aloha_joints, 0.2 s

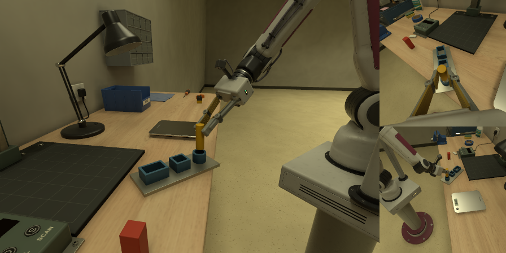R joints -32 10 136 88 40 -133, 299 381 115, 0 76 -65, 100 -1 0, 24. Camera -123 729 321, 77 -54 -35, -58 -82 0
[-0.554, 0.183, 2.375, 1.530, 0.696, -2.324, 0.17]

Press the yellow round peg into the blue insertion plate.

[-0.554, 0.185, 2.378, 1.537, 0.695, -2.332, 0.00]
